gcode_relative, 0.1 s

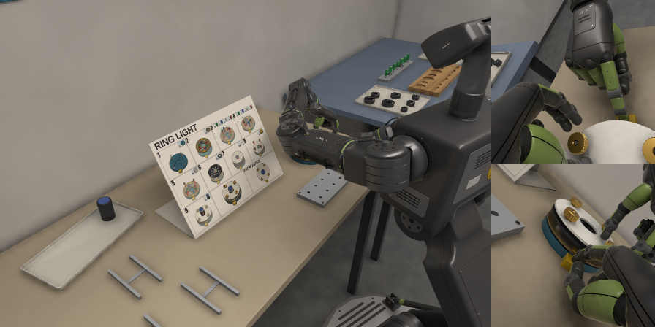R 414 -96 842, 26 19 -95, 78 54 32, 0, tips 33 78 94, 29 110 121, 5 40 64, -10 38 59, -22 38 55. L 513 -63 905, -1 0 -100, 39 92 0, 37, tips 15 -21 125, 23 -73 126, 6 -72 125, -10 -40 66, -21 -39 60. Base. Camera -379 850 1614, 71 -44 -55, -54 -84 -2

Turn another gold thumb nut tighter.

T2 G91 G1 X0.5 Y-0.4 Z0.1 A0.1 B0.1 C3.6 S37.3
